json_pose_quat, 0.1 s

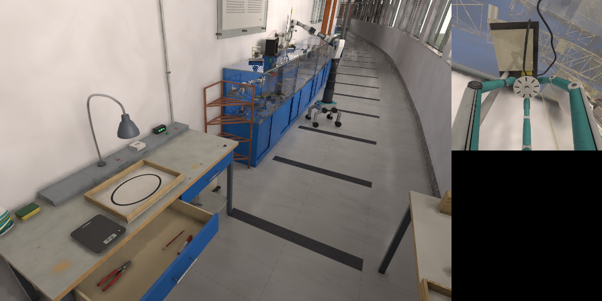R 668 -491 1325, 17 -5 -98, 66 75 8, 53, tips 0 -33 199, 28 16 199, -28 17 199. Base. Camera 2048 4100 1778, -6 -87 -49, -100 7 1
{"arm": {"position": [0.668, -0.491, 1.325], "rotation": [0.086, 0.352, 0.932, 0.008], "gripper": 0.053, "thumb": [0.000, -0.033, 0.199], "index": [0.028, 0.016, 0.199], "middle": [-0.028, 0.017, 0.199]}, "base": [0.000, 0.000, 0.000]}

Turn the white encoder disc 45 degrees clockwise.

{"arm": {"position": [0.667, -0.491, 1.325], "rotation": [0.086, 0.389, 0.917, 0.005], "gripper": 0.039, "thumb": [0.000, -0.031, 0.199], "index": [0.026, 0.015, 0.198], "middle": [-0.026, 0.015, 0.198]}}
